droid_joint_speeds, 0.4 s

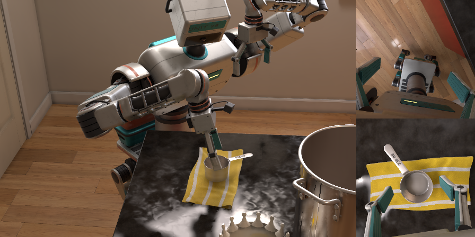R joints 138 52 -80 97 -116 121 -40, 650 -293 79, 19 21 -96, 74 -67 0, 106. L joints 159 24 -76 106 -93 132 -135, 409 88 173, 0 0 -100, 0 -100 0, 144. Torso joints 107. Camera 1749 -1267 1072, -69 52 -50, 62 79 -3

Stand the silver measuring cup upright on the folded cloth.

[0.31, -0.16, -0.10, -0.33, -0.01, 0.28, -0.26, 0.26, 0.00, 0.00, 0.00, 0.00, 0.00, 0.00, 0.00, 0.00, 0.000]
